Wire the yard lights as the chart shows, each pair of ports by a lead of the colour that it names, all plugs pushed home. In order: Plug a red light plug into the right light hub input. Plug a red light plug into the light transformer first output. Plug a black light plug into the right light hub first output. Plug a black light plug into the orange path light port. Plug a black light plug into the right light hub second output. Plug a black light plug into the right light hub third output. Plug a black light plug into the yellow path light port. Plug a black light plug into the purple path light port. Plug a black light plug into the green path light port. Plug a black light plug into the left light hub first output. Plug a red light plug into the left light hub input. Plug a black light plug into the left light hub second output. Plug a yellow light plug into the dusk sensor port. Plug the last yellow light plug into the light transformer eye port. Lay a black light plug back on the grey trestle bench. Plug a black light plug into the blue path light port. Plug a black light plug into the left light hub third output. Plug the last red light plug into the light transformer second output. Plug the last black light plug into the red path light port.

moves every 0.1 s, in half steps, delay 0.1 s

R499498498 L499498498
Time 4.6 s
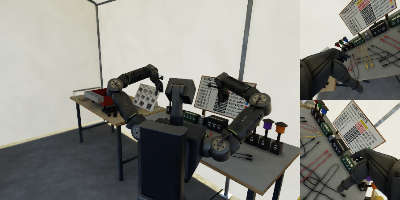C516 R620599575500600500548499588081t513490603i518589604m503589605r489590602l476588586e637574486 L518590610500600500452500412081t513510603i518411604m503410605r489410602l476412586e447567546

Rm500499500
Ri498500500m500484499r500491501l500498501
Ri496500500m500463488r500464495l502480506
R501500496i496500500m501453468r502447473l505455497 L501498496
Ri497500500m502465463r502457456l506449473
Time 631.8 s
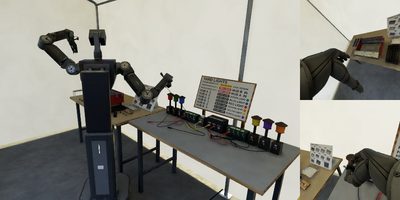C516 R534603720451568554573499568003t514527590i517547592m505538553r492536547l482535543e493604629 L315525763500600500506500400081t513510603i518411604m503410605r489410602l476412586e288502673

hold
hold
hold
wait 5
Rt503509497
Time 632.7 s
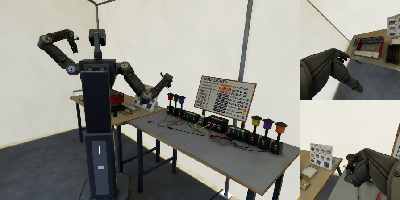C516 R534603720451568554573499568003t514527590i517547592m505538553r492536547l482535543e493604629 L315525763500600500506500400081t513510603i518411604m503410605r489410602l476412586e288502673

hold
hold
hold
hold
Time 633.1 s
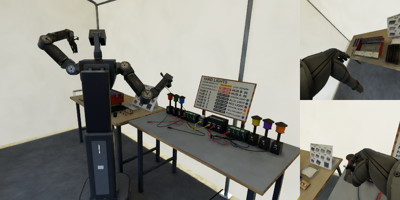C516 R534603720451568554573499568003t515527591i517547592m505538553r492536547l482535543e493604629 L315525763500600500506500400081t513510603i518411604m503410605r489410602l476412586e288502673

hold
R497498499
R497496499
R499494496
R500492494e503490491
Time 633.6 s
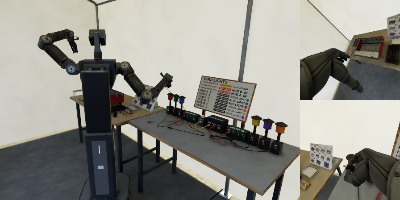C516 R534602720451568554573499568003t515527591i517547592m505538553r492536547l482535543e493604629 L315525763500600500506500400081t513510603i518411604m503410605r489410602l476412586e288502673

R502492493501500502500e506484486
R503490495e510478484
R503488497503500501500e509480489
R503486497
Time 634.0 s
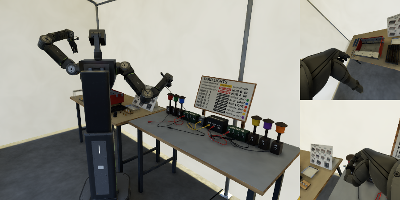C516 R534601719450568554573500568003t515527591i517547592m505538553r492536547l482535543e494601627 L315525763500600500506500400081t513510603i518411604m503410605r489410602l476412586e288502673

R503486497503500501500
R503486497
R501486496
R501484496
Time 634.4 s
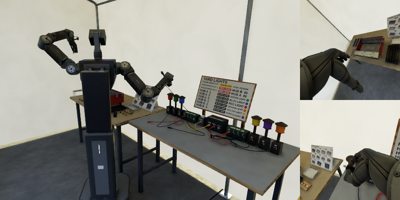C516 R535599719450567555573499568003t515527591i517547592m505538553r492536547l482535543e495599627 L315525763500600500506500400081t513510603i518411604m503410605r489410602l476412586e288502673

R501484496503500501500
R501484497
R501484497
R501486497501500502500t501509496
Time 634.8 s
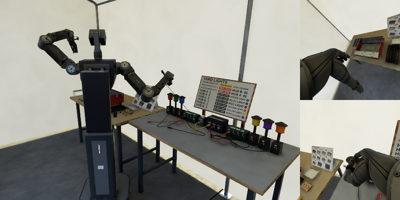C516 R535596718449566555573499568003t515527591i517547592m505538553r492536547l482535543e496599627 L315525763500600500506500400081t513510603i518411604m503410605r489410602l476412586e288502673

R503486497
R503486495
R501484496503500501500
R501484496
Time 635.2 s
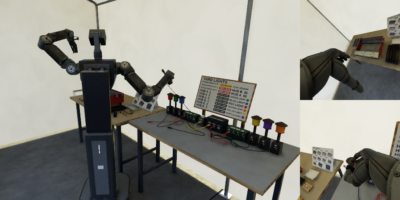C516 R536594718449566555573500568003t514527590i517547592m505538553r492536547l482535543e497598627 L315525763500600500506500400081t513510603i518411604m503410605r489410602l476412586e288502673

R501484497
R501484497
R501484497501500502500
R501484497
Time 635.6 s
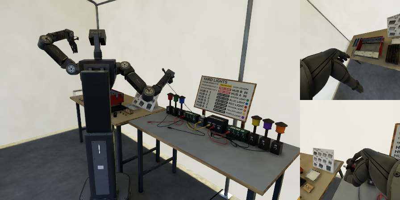C516 R536591717448565556573499568003t514527590i517547592m505538553r492536547l482535543e498597627 L315525763500600500506500400081t513510603i518411604m503410605r489410602l476412586e288502673

R501484497
R501486497
R501486497503500501500
R499486498
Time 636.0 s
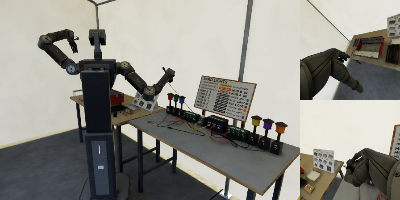C516 R537589717448564556573500568003t514527590i517547592m505538553r492536547l482535543e498596627 L315525763500600500506500400081t513510603i518411604m503410605r489410602l476412586e288502673

R499486496
R499486496
R501486496
R501486497503500501500
